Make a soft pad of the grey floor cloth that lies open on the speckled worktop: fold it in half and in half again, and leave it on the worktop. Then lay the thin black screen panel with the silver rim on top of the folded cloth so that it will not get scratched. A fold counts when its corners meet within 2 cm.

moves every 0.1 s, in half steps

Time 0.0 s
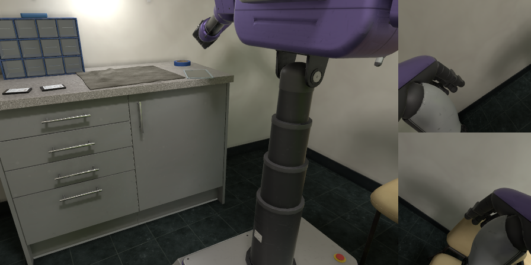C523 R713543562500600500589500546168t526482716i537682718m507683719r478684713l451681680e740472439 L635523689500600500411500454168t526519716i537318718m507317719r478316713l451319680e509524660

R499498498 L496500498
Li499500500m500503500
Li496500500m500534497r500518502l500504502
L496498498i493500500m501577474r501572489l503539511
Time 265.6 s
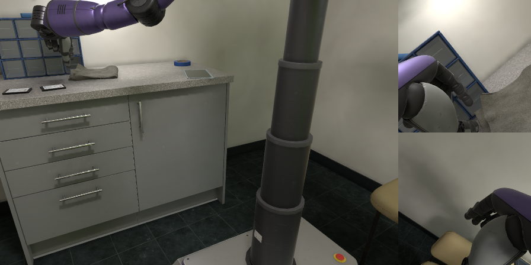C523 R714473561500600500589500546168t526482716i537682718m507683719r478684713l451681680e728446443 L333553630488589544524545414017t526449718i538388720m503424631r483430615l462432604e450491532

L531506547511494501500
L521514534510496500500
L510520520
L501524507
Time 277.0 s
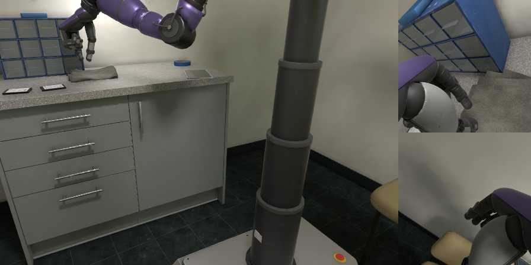C523 R714473561500600500589500546168t526482716i537682718m507683719r478684713l451681680e728446443 L356548619500600500595500470010t526444718i533393720m507423630r483430616l463431604e478514543

L497502515506476501500
L498502520506470501500m499500500
L499504521504468502500i501499500
L499504521504468502500m499501500
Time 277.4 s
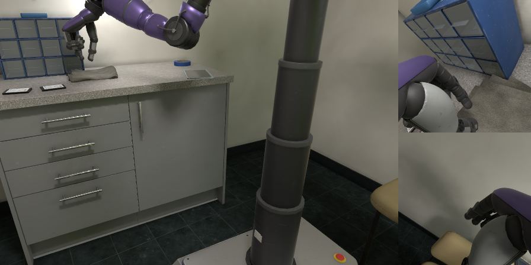C523 R714473561500600500589500546168t526482716i537682718m507683719r478684713l451681680e728446443 L356548624499600506600501493010t526444718i534393719m506423631r483430616l463431604e482517553

L497504522506468501500m498501499
L497504522506468501500
L497504522504470502500i501499500
L497504522503470500500m499500500
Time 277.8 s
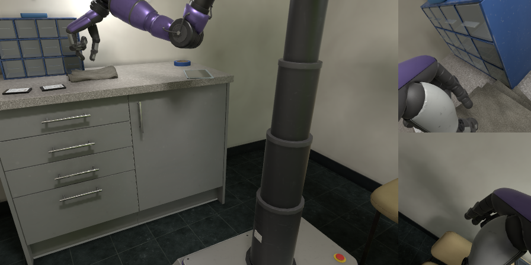C523 R714473561500600500589500546168t526482716i537682718m507683719r478684713l451681680e728446443 L356549629497599512598501518009t526444718i535393719m505424630r483430616l463431604e487518564

L499504521503468500500m498500500
L497502522504468502500i501499500
L498502520504472502500
L498502517503478500500
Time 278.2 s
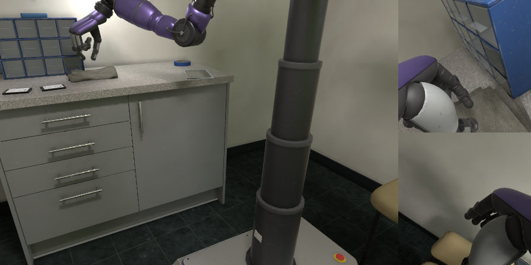C523 R714473561500600500589500546168t526481716i537682718m507683719r478684713l451681680e728446443 L356549633493599515592500538009t526444718i537393719m503424630r483430616l463431604e489516576

L497502510500486500500
hold
hold
L497498500
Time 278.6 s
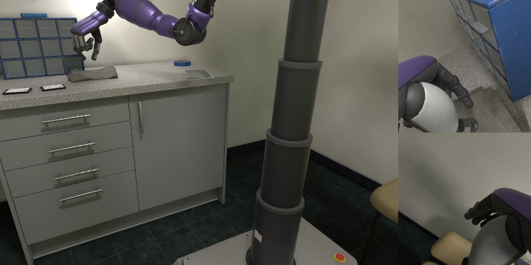C523 R714473561500600500589500546168t526482716i537682718m507683719r478684713l451681680e728446443 L356550635492599515588500547009t526444718i537393719m503424630r483430616l463431604e489516580

hold
L497500500
L492504496503500498500t500506500i499494501
L471512489509500493500
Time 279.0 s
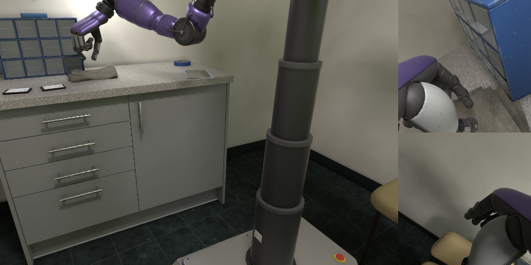C523 R714473561500600500589500546168t526482716i537682718m507683719r478684713l451681680e728446443 L355550635493598516589499546011t526445718i537392719m503424630r483430616l463431604e489515580

L451518482517502489500i499494500
L437524478522504486500t500501500i499497500e465486484
L432526474526502485500e446484453
L431526473526500485500e439480431
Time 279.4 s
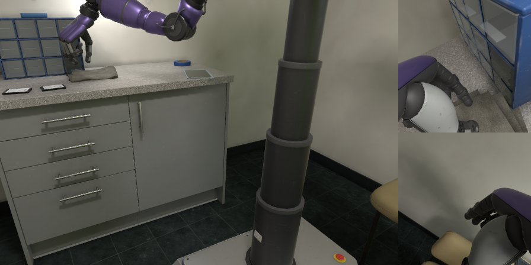C523 R714473561500600500589500546168t526482716i537682718m507683719r478684713l451681680e728446443 L344555633505595531588481543018t526450718i537388720m503424630r483430616l463431604e476510575

L431524470526500488500e441478424
L432524471525500490500e448476426
L440526475522500493500e457476432
L457526480515498496500e480488445
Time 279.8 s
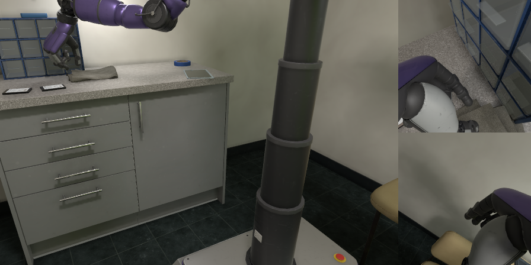C523 R714473561500600500589500546168t526482716i537682718m507683719r478684713l451681680e728446443 L332560629518587547586463536018t526449718i537387720m503424630r483430616l463431604e457499560

L475528487508496501500e500506454
L489530493e517520459
L498530497e522522463
L500528500e522522470
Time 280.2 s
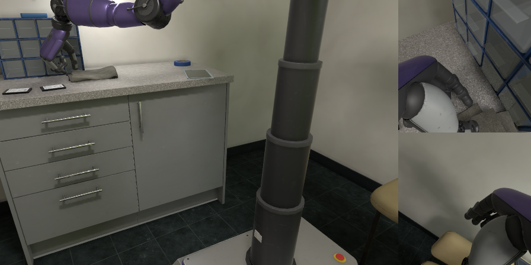C523 R714473561500600500589500546168t526482716i537682718m507683719r478684713l451681680e728446443 L329566628519585550585461535018t526449718i537387720m503424630r483430616l463431604e453496552

L500528500i497499500m501500500e521522478
Li496499500m502500500
L498506497502500499500t500498500i494499500m503500500
L499506496504500495500i494499500m503500500e507506489
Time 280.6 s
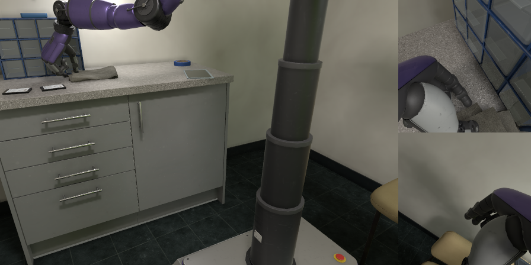C523 R714473561500600500589500546168t526481716i537682718m507683719r478684713l451681680e728446443 L330569629517585550585462535018t526449718i534388719m505424630r483430616l463431604e454496550

L498508497504502492500t500496500e500500487
L499510498504502492500i497501500m502499500e503502490
L502508499t500496500
L504506499498498501500t500498500i498500501
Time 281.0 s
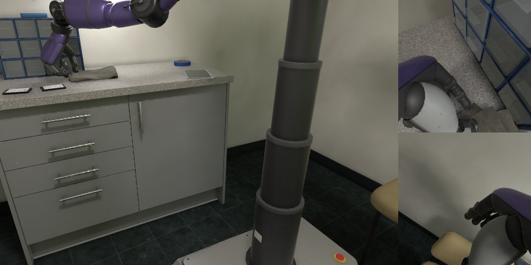C523 R714473560500600500589500546168t526482716i537682718m507683719r478684713l451681680e728446443 L330569629521583552584457533013t526445718i530389719m509424629r483430616l463431604e451494549

L506502501495498506500t500497500i498501501m501500501
L507498499493498513500
L507496502491496517500t500497500i499505500
L505496504491496517500i500506500
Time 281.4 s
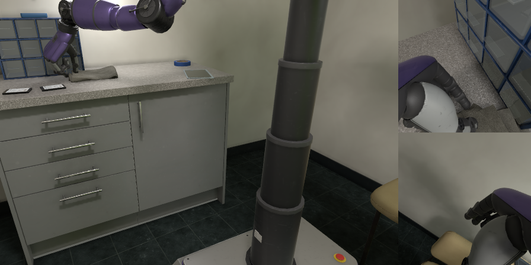C523 R714473561500600500589500546168t526482716i537682718m507683719r478684713l451681680e728446443 L331568628511587547587469538009t527442718i528391720m510424630r483430616l463431604e458499546

L506496505491496515500t500496500i499506500m501500500
L505498504493498511500t500499500i499502500
L505500504496500508500t501486496i501514495m501500497r500500497l500500498
L501500502t502474491i504526490m500501494r500500495l501500496
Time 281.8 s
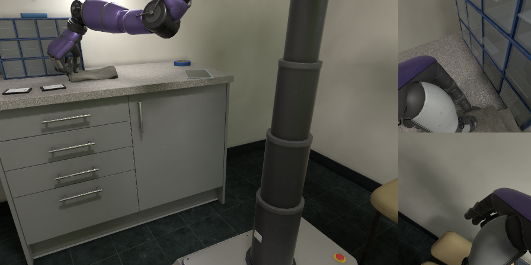C523 R714473561500600500589500546168t526482716i537682718m507683719r478684713l451681680e728446443 L332567629500591542589481542000t527437717i528399719m511424629r483430615l463431604e463504545

L500500500502502496500t503467488i506531487r500500495l501499495
L498502501504502492500t503473490i505525490m500500494r500500495l501499496
L497504500505502491500m500500494r500499495l501499496
L497502500i503525490m500500494r500499495l501499496
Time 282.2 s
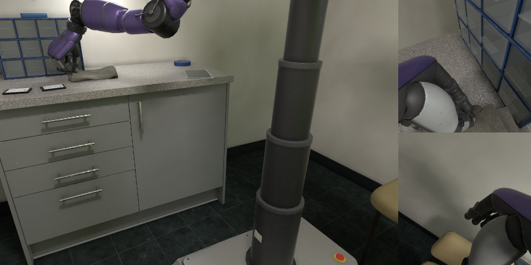C523 R714473561500600500589500546168t526482716i537682718m507683719r478684713l451681680e728446443 L333567630503590544588477541000t529430715i531405717m511424622r483430609l463430598e462503545

Lt501473489i502526489m500500495r500499495l501499496
Lm500500495r500499495l500499496
Lt502472489i504527489m500500495r499499495l500499496
L497502500m500499495r499499496l500499496
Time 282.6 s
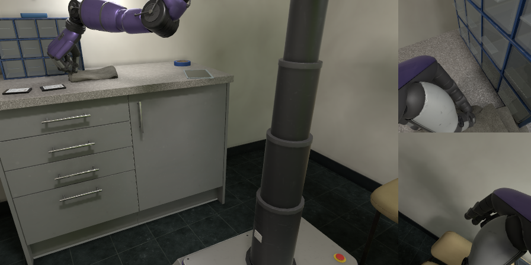C523 R714473561500600500589500546168t526482716i537682718m507683719r478684713l451681680e728446443 L333567630505589545588476540000t527430716i529406717m511424615r483429602l463429592e461503545

Lm500499496r499498497l500499497
Lt501471489i502527488m500498497l500499498
Lm500498498r500497498
hold
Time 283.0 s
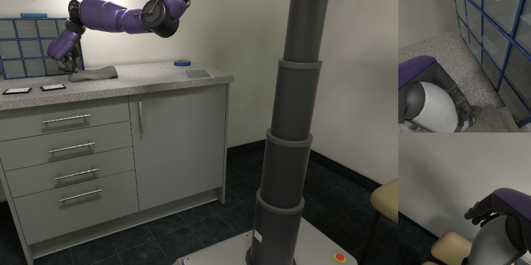C523 R714473561500600500589500546168t526482716i537682718m507683719r478684713l451681680e728446443 L333567630505589545588475540000t527430716i529406718m511422610r483427599l462427589e461503545

Li505528488r499498499
L497500500t503471489
L497492502
L497486502r500499499
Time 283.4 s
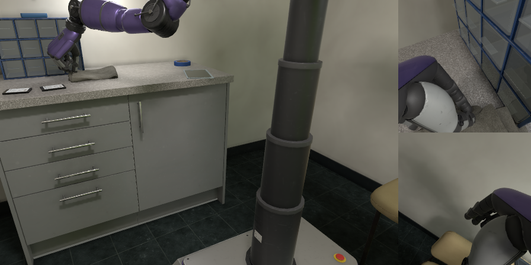C523 R714473561500600500589500546168t526482716i537682718m507683719r478684713l451681680e728446443 L333566630504589545588476540000t526429716i529405718m511421610r482425598l461427589e461503545

L495482504i505529488
L495480504
L496480505
L497484502497500500500t504470488i506529487
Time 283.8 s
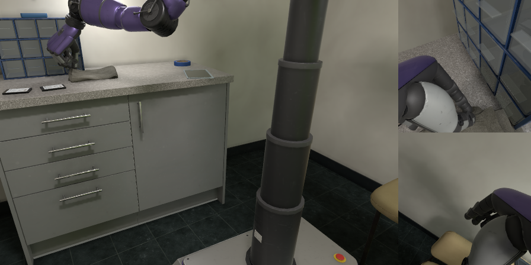C523 R714473561500600500589500546168t526482716i537682718m507683719r478684713l451681680e728446443 L333561631504590544588476541000t527429716i529406718m511421610r482425598l461427589e460502546

hold
hold
L497502500
Li493523489
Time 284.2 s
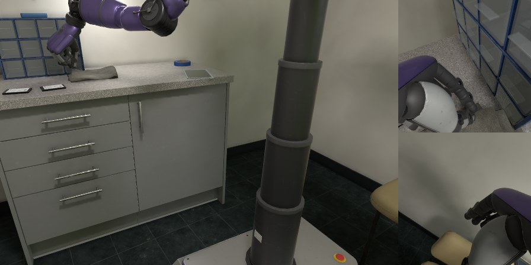C523 R714473561500600500589500546168t526482716i537682718m507683719r478684713l451681680e728446443 L333561631504590544588476541000t528425715i542411717m511421610r482425598l461427589e460501546

Lt498503503i487495503m500502520r500505518l502505515
hold
Lt501501502i493500501
R498498497 L495500494502500496500t502500500i499502500
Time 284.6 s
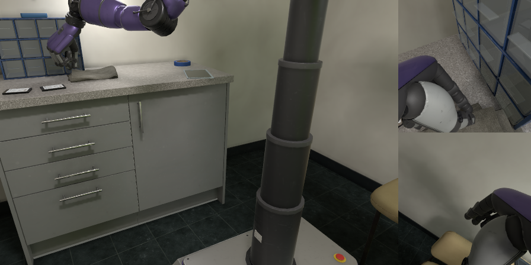C523 R714473561500600500589500546168t526481716i537682718m507683719r478684713l451681680e728446443 L333561631504590544588476541000t525429718i529406720m511424629r483430616l463432604e460501546

L491502485508504484500t502506500i499495500
L484504477512506476500t502515500i498485500
L480504470514506472500t501518500i498487499
L482502473514506472500i498486500
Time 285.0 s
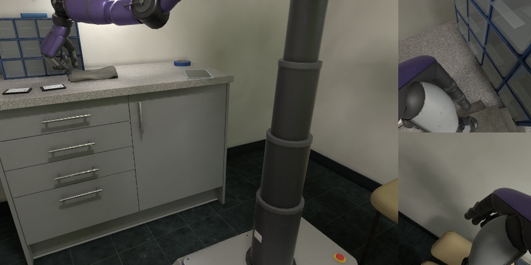C523 R714473560500600500589500546168t526482716i537682718m507683719r478684713l451681680e728446443 L332561628520584550584459535007t526442718i528395720m511423630r483430616l463432604e452495547

L485502474510506474500i499493500e460456488
L484506477508504478500i499495500e462456484
L484512477505502484500t500501500e477474493
L488518484503500490500e496498498
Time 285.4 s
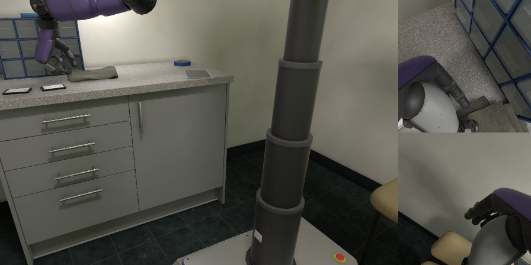C523 R714473560500600500589500546168t526482716i537682718m507683719r478684713l451681680e728446443 L332563623539573556575439526017t526448718i527388720m511423630r483430616l463432604e440481548

L491522495
L493522498497498502500
L496522498
L494520499
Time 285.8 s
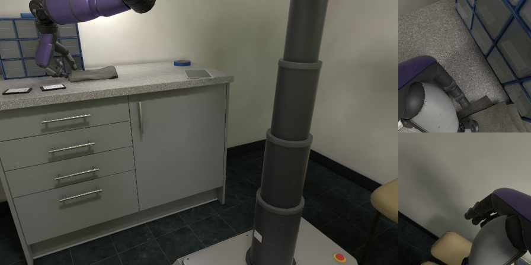C523 R714473560500600500589500546168t526482716i537682718m507683719r478684713l451681680e728446443 L332567623539573556575439526017t526449718i527388720m511423630r483430616l463432604e439480549

hold
hold
hold
L493492498i499497500
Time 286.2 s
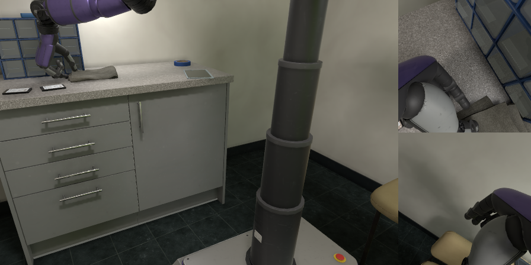C523 R714473560500600500589500546168t526482716i537682718m507683719r478684713l451681680e728446443 L331568623539573556575440527016t526449718i527389719m511423630r483430616l463432604e440480549

L492482496
L492474496
L494468499i500499500
L501452504498500501500i500500501
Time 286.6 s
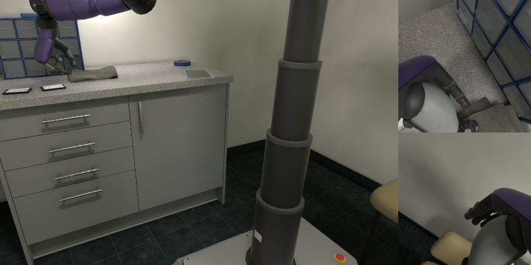C523 R714473560500600500589500546168t526482716i537682718m507683719r478684713l451681680e728446443 L331562623538574556576441527017t526449718i526387719m511423630r483430616l463432604e440481547

L511442511495502504500i500500501
L534450527489506509500i500501500
L553466540483508513500i500501499
L564482549481508518500e549554492
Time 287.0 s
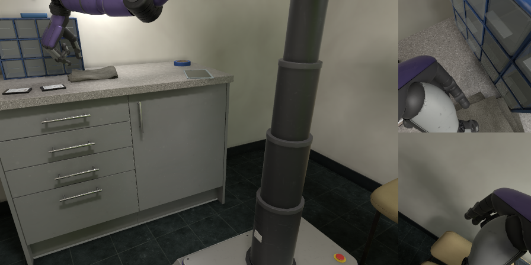C523 R714473560500600500589500546168t526482716i537682718m507683719r478684713l451681680e728446443 L339551628528585545583455534017t526449718i527388719m511423630r483430616l463432604e446488542

L565490551479508516500e544546501
L563490552479510516500m499500500
L563492552478510514500
L564496559479512512500i500499500
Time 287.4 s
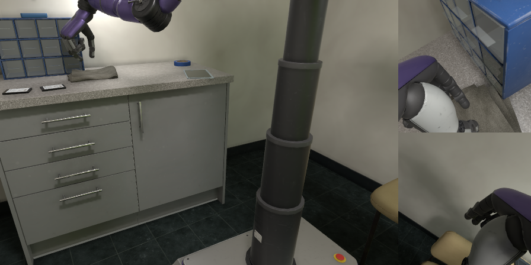C523 R714473560500600500589500546168t526481716i537682718m507683719r478684713l451681680e728446443 L353549638513595528590477537017t526449718i527388719m511423630r483430616l463432604e454496542

L565502568479514509500m499501500
L564506572479514506500i500499500
L562508573479512506500i500499500
L560508570479512506500i501499500m499500500
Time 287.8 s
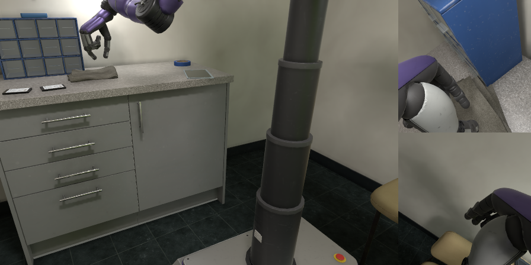C523 R714473560500600500589500546168t526481716i537682718m507683719r478684713l451681680e728446443 L367550653505599511594492532017t526449718i528389719m510424630r483430616l463432604e456498550

L557506567481512508500
L546504556484510505500m498500500
L533504540490508503500i500499501e499496538
L515504519496504498500i501499501m498500500
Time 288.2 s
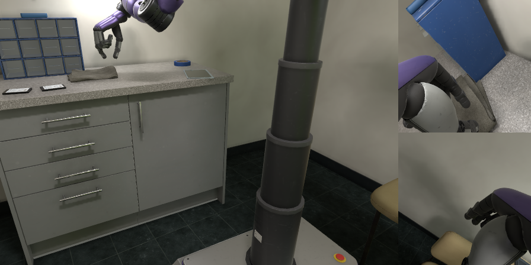C523 R714473561500600500589500546168t526482716i537682718m507683719r478684713l451681680e728446443 L376551663498600499596502527017t526449718i529388720m508423630r483430616l463432604e456497560

Li501499500
L496500498i502500500
Li502499500m499500500
Lm498501499
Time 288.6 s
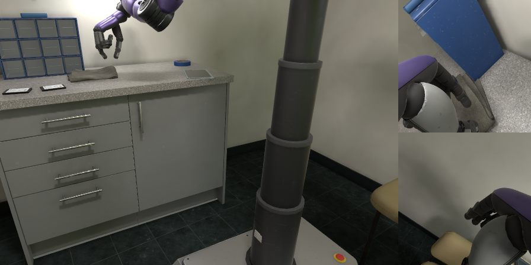C523 R714473560500600500589500546168t526482716i537682718m507683719r478684713l451681680e728446443 L376551663500600500596500527017t526449718i532388720m507423631r483430616l463432604e455497560

hold
Li500499500
Li500499500m499500500
Li501499500
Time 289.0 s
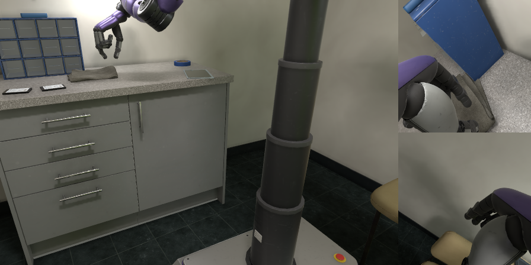C523 R714473560500600500589500546168t526482716i537682718m507683719r478684713l451681680e728446443 L376551663500600500596500527017t526449718i533388720m506424630r483430616l463432604e455497560

L497498500m498500500
Li501499500
L497500500
L497500500499506498500i501499500m498500500
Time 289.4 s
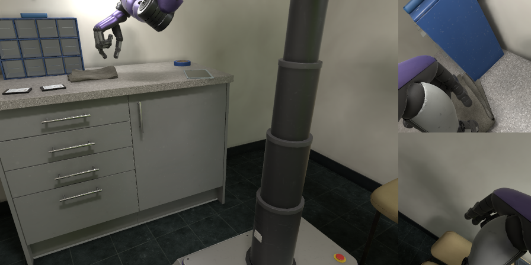C523 R714473560500600500589500546168t526482716i537682718m507683719r478684713l451681680e728446443 L376551663500600500596500527017t526449718i535388719m505424630r483430616l463432604e455497560

L498500501496514495500
L498500504495522491500
L496500508495528486500
L496500511495530486500
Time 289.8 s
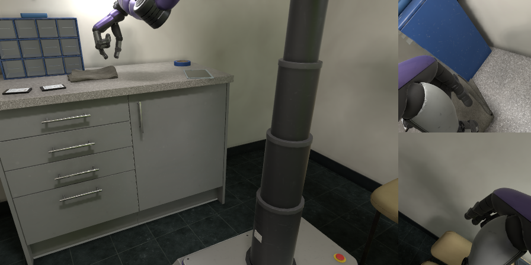C523 R714473560500600500589500546168t526482716i537682718m507683719r478684713l451681680e728446443 L377551664508600494599493509017t526449718i536388719m504423630r482430616l463432604e452494559

L494500512495530486500
L497502510495530486500
L496500511496532488500
L496500511496530488500
